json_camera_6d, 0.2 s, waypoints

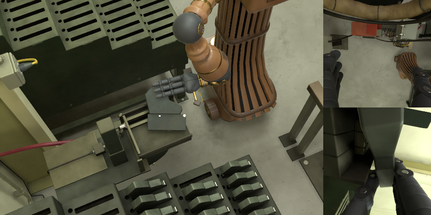R 1 -63 1699, -96 27 2, -7 -17 -98, 22, tips 0 -4 153, 23 35 158, 0 35 158, -23 36 158. L 1200 -640 1525, 12 56 82, -92 37 -12, 126, tips 0 76 145, 23 -74 147, 0 -74 147, -23 -74 147. Camera 2698, -5 -43 -90
{"right": {"position": [0.001, -0.063, 1.699], "rotation": [0.265, 0.947, -0.180, -0.067, -0.168, -0.984], "gripper": 0.022, "thumb": [0.000, -0.004, 0.153], "index": [0.023, 0.035, 0.158], "middle": [0.000, 0.035, 0.158], "ring": [-0.023, 0.036, 0.158]}, "left": {"position": [1.200, -0.640, 1.525], "rotation": [0.369, 0.741, -0.562, -0.922, 0.367, -0.121], "gripper": 0.126, "thumb": [0.000, 0.076, 0.145], "index": [0.023, -0.074, 0.147], "middle": [0.000, -0.074, 0.147], "ring": [-0.023, -0.074, 0.147]}}

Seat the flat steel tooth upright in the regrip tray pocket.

{"right": {"position": [0.003, -0.066, 1.692], "rotation": [0.246, 0.957, -0.151, -0.056, -0.141, -0.988], "gripper": 0.007, "thumb": [0.000, 0.053, 0.115], "index": [0.023, 0.002, 0.154], "middle": [0.000, 0.001, 0.154], "ring": [-0.023, -0.001, 0.153]}, "left": {"position": [1.201, -0.641, 1.526], "rotation": [0.369, 0.740, -0.562, -0.922, 0.367, -0.121], "gripper": 0.126, "thumb": [0.000, 0.076, 0.145], "index": [0.023, -0.074, 0.147], "middle": [0.000, -0.074, 0.147], "ring": [-0.023, -0.074, 0.147]}}
